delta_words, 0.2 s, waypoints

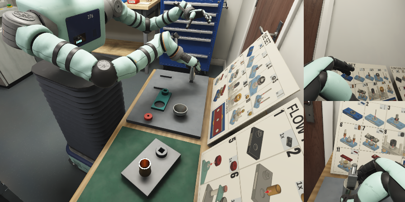R 189 405 728, 35 82 46, 79 0 -61, 23, tips 13 20 104, 17 56 106, 4 56 105. L 209 241 857, -20 39 -90, -83 42 37, 81, tips 13 10 103, 18 -89 104, 3 -89 105. Camera 492, -1 63 77, 100 1 0

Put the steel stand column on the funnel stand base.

R close 16t501513497i500491497m500496499 L right 0
